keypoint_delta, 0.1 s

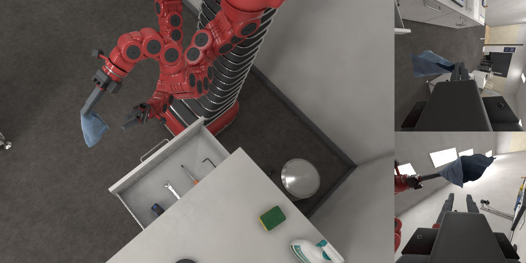R -175 1024 410, -45 -65 -61, -25 75 -61, 31. L -259 814 358, -58 53 -61, -37 -85 -38, 2. Camera 1395, 9 93 35, 100 -9 0

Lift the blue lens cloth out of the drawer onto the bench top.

R496500502494496510497493506 L492500509498505505495497501
